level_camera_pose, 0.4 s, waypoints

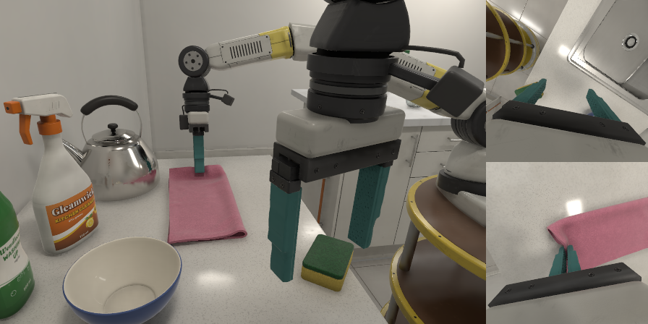R -105 331 765, 4 98 -20, 18 -20 -96, 6. L 89 205 272, 0 100 0, -87 1 -50, 95. Camera 1278, 1 38 93, 100 -3 0
R474583441504598480518480404006 L522551318500600500413501450095

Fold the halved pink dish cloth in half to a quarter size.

R476568429502600491520491402007
